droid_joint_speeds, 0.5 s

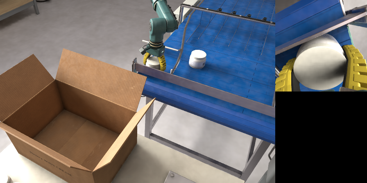R joints -39 -41 37 92 0 -88 46, 201 86 266, 0 -1 -100, -12 -99 1, 80. Torso joints 524. Base. Camera 1109 509 1010, -64 -37 -68, -50 86 0

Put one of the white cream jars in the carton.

[0.00, -0.05, 0.03, 0.07, 0.00, -0.03, 0.00, 0.23, 0.000, 0.000, 0.000, 0.000]
